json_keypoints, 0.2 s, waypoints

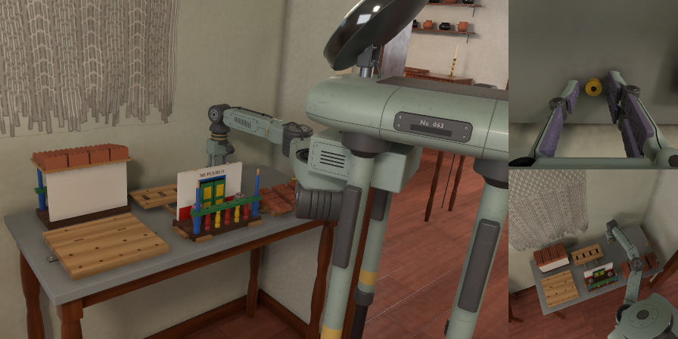R 777 -380 3, 0 0 -100, 34 94 0, 39. Base. Camera -108 941 590, 45 -83 -33, -86 -50 7
{"arm": {"points": [777.5, -380.3, 123.1, 767.3, -408.0, 3.1, 787.3, -352.7, 3.1]}, "base": [0.0, 0.0, 0.000]}

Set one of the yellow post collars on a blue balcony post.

{"arm": {"points": [777.6, -380.1, 121.4, 767.5, -407.8, 1.5, 787.5, -352.5, 1.4]}}
